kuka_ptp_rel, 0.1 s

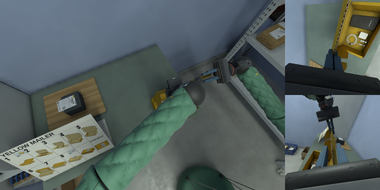R joints 25 20 -18 97 -73 67 -94, 787 -57 1078, 7 100 0, 86 -6 51, 24. L joints 87 45 -96 114 54 -71 -18, 801 139 1080, 51 -4 -86, -86 6 -51, 2. Torso joints 808. Base. Camera 598 350 1655, 37 -13 -92, -40 -91 -3

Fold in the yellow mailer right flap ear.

R: PTP_REL {A1 -0.24, A2 0.61, A3 0.56, A4 0.03, A5 0.67, A6 0.50, A7 -0.23}
L: GRIP(0.4)
